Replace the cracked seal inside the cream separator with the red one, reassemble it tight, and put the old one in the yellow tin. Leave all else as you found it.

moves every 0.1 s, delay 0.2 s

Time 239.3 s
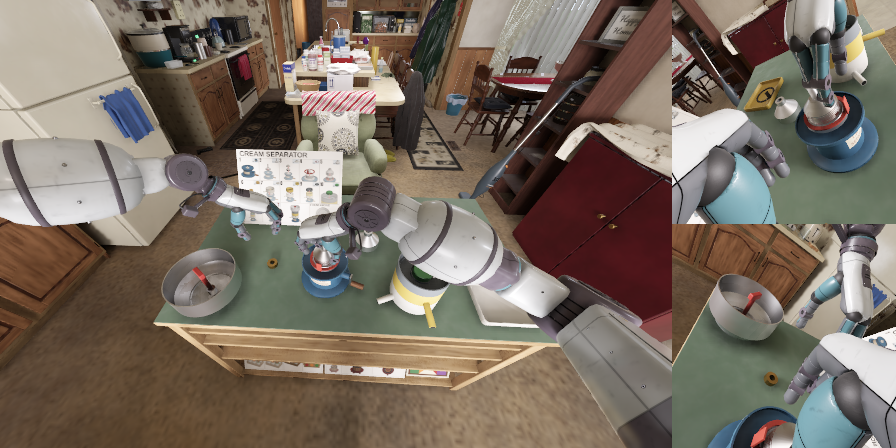C545 R492626348499600507409496540039t521517653i521599654m508554593e618609298 L446629368500600500407500462060t521482653i530402654m506402655e348540283 E500545

R527481529496507499500
R529494534497507500500
R532503539498507500500
R533506541500506500500e512491496
R533507541501506500500
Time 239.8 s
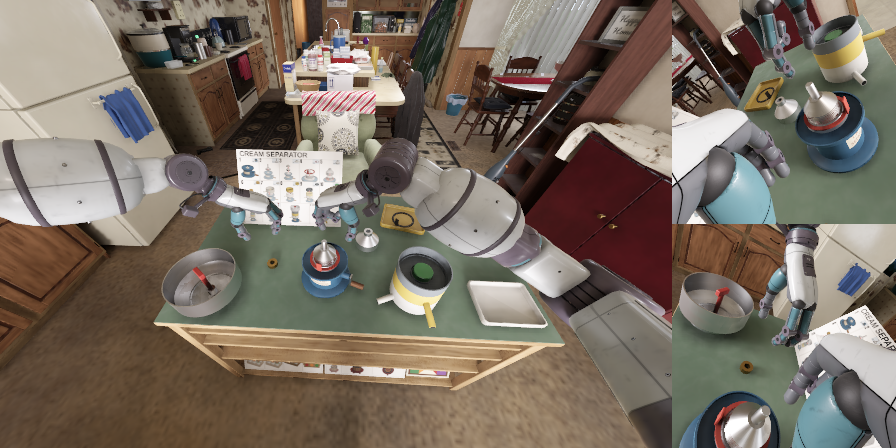C545 R505617362499600500414499551039t521517653i521599654m508554593e623602299 L446629368500600500407500462060t521482653i530402654m506402655e348540283 E500545

R533509540501506500500
R530515537500506500500
R527522534500505499500
R522531530500505499500
R519535527501504500500
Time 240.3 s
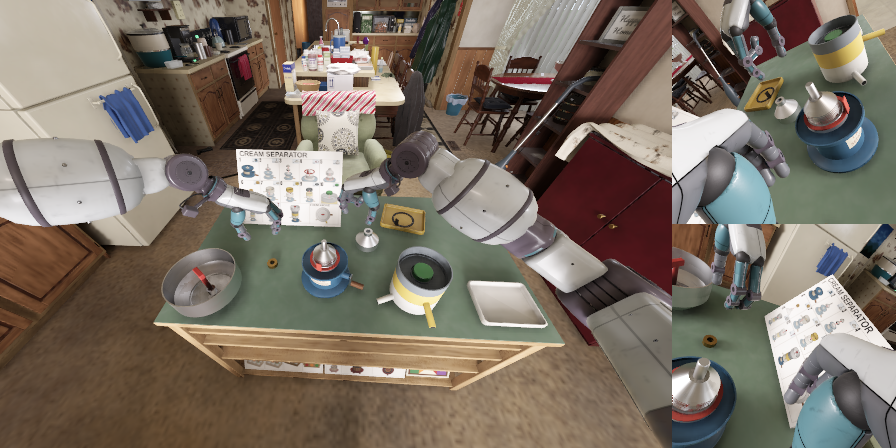C545 R521622381499600499419500559039t521517653i521599654m508554593e626600298 L446629368500600500407500462060t521482653i530402654m506402655e348540283 E500545

R516536520501503500500
R514532515501503500500
R510524510
R507515507
hold
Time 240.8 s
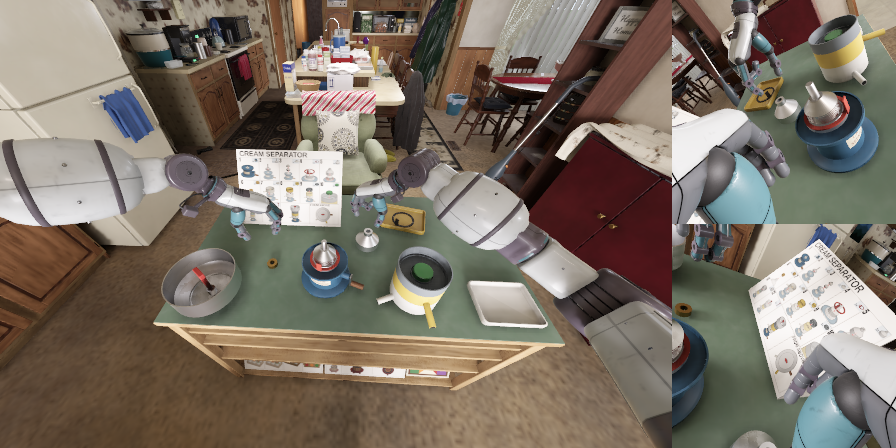C545 R530638392499600499423500564039t521517653i521599654m508554593e626605295 L446629368500600500407500462060t521482653i530402654m506402655e348540283 E500545

R501503500
hold
hold
hold
R500500500500501500500t500499500i500502501m500500501
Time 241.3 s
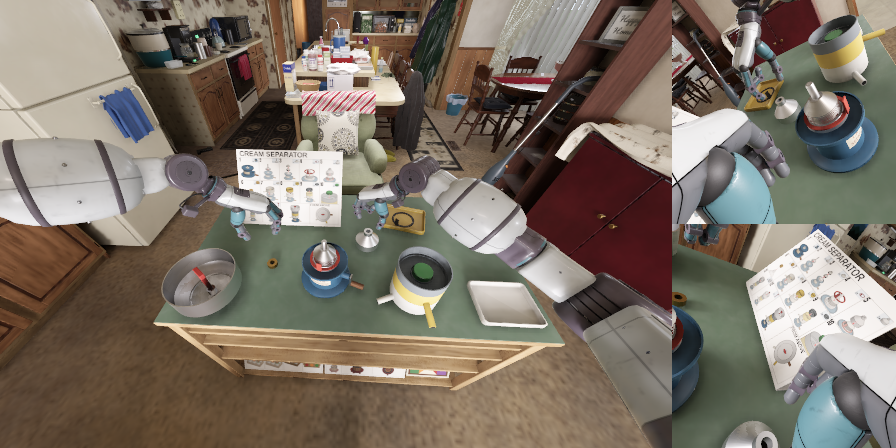C545 R532641394499600500423500564039t521517653i521599654m508554593e626605294 L446629368500600500407500462060t521482653i530402654m506402655e348540283 E500545

Rt500493501i502510502m499502514
Rt500482501i505518502m498515539
Rt500475500i506525499m498550556
Rt500477498i507516499m498565547
Ri505512497m499554521
Rm500529503
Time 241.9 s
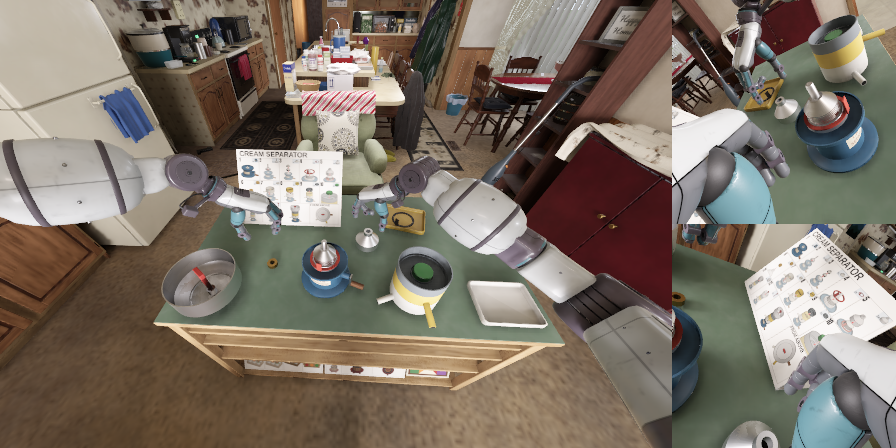C545 R532641394499600500424500565086t521495654i526622655m506582644e626605294 L446629368500600500407500462060t521482653i530402654m506402655e348540283 E500545

Rm500516499
hold
Rt500503501i500500499m500493500
R500502501t500506501i500497499m500488500
R500506501t500509501i500494499m500488500
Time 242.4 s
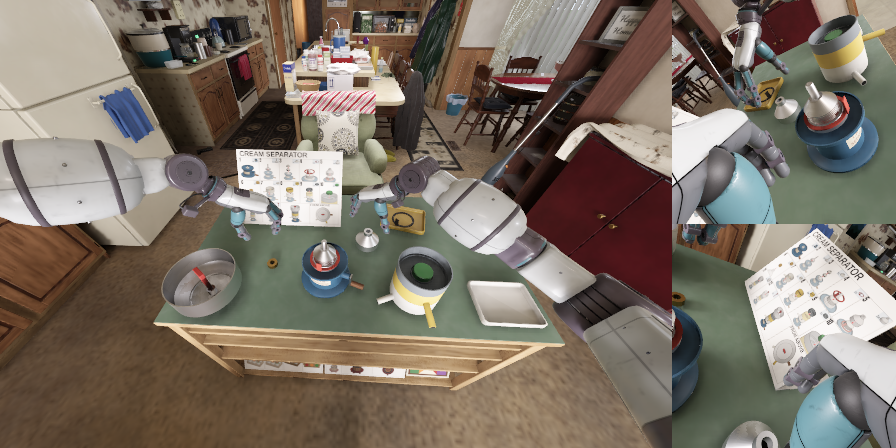C545 R532641394499600500424500565119t521487652i530625655m506629655e626605294 L446629368500600500407500462060t521482653i530402654m506402655e348540283 E500545

R500510501t500511501i500494499m500492500
R501512501t500511500i500493499m500492500
R501513501t500511500i500492500m500490500
R501515501t500510500i500490500m500489500
R501516500t500510500i500489500m500489500
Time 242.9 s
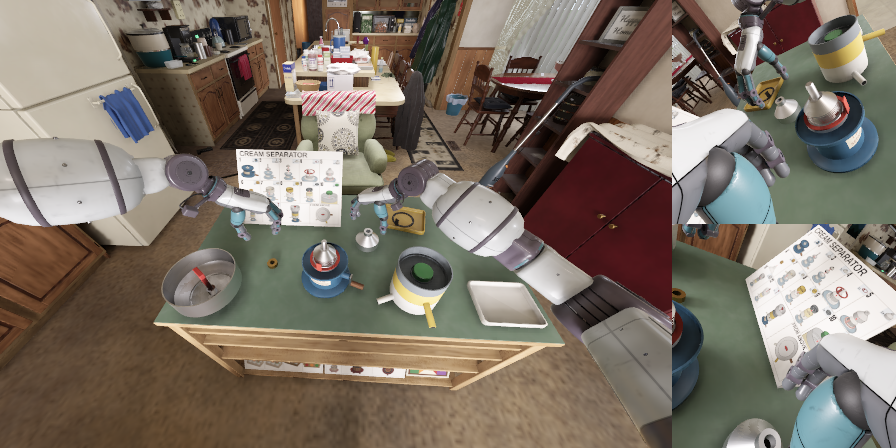C545 R532645394499600500424500565091t521501654i530614655m506612654e625607293 L446629368500600500407500462060t521482653i530402654m506402655e348540283 E500545

R501515500t500510500i500489500m500495500
R501514499t500508500i500496500m500496500
R500513499t500502500i500497500
R500512500t500498500i500499500m500499500e500501499
R499510500t500501500i500496500m500499500
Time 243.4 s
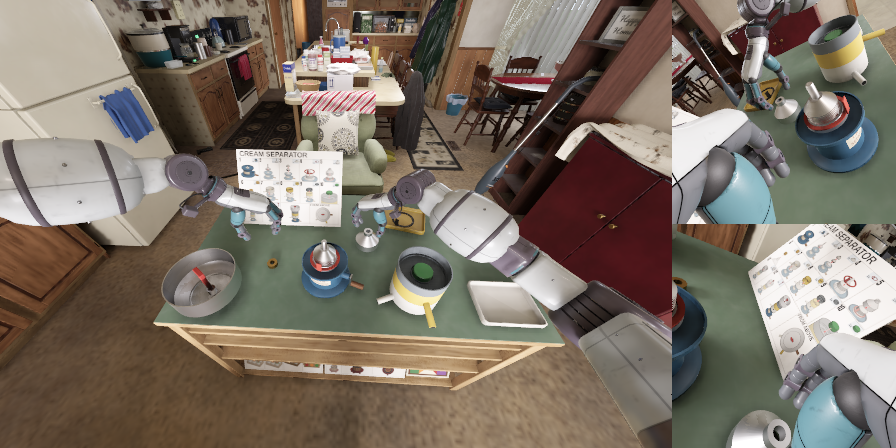C545 R532652394499600500424500565065t521515653i530601655m506600655e625610292 L446629368500600500407500462060t521482653i530402654m506402655e348540283 E500545

R500506500t500500499i500499500
R500504499t500501500
Rt500502500
hold
hold
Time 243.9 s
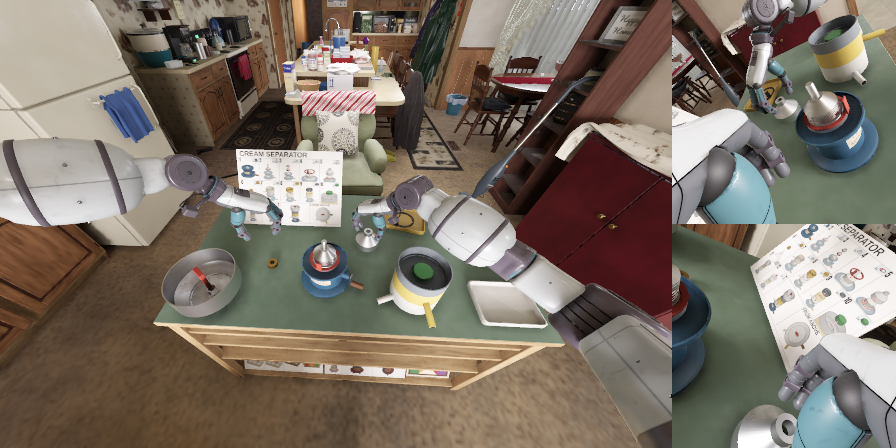C545 R532656394499600500424500565064t521515653i530599655m506599655e625610291 L446629368500600500407500462060t521482653i530402654m506402655e348540283 E500545

Rt500503500i500496500m500496500
Rt500505500i500495500m500495500
Ri500495500m500495500
Rt500504500i500495500m500495500
Rt500504500i500495500m500495500
Rt500504500i500495500m500495500
